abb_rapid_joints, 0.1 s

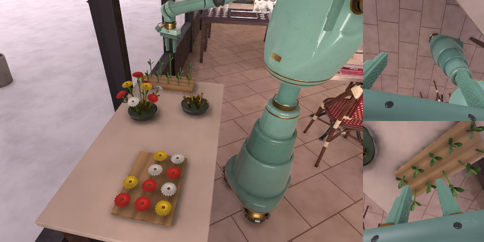R joints 57 51 -59 64 101 -102 2, 498 -457 1071, -1 0 -100, 61 -79 0, 39. L joints 6 136 0 117 161 -90 46, 312 386 1394, 0 0 -100, 0 -100 0, 110. Torso joints 547. Base. Camera 835 741 1551, -25 -73 -63, -95 32 0
T_ROB_R: MoveAbsJ [56.8,51.2,-58.8,64.1,101.4,-101.7,2.1], vmax, fine, tool0;
T_ROB_R: g_MoveTo 39.1;
T_ROB_L: MoveAbsJ [5.6,135.9,0.1,116.8,161.0,-90.3,45.7], vmax, fine, tool0;
T_ROB_L: g_MoveTo 110.0;
Set_torso [546.7];
Set_base [0.0,0.0,0.0];

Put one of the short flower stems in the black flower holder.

T_ROB_R: MoveAbsJ [49.9,51.4,-58.4,64.1,96.5,-92.1,-2.2], vmax, fine, tool0;
T_ROB_R: g_MoveTo 22.1;
Set_base [0.0,-0.1,0.0];
